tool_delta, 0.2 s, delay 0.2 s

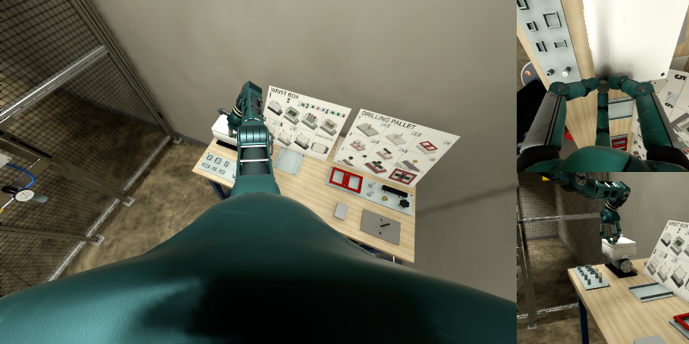R -85 675 545, 1 99 12, 86 -7 50, 14, tips 0 -16 151, 14 8 152, -13 7 151. Base. Camera 853, 0 89 45, 100 0 0

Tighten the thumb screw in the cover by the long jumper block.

R501500500501486603486t500509496i485492491m514492492 B500500500
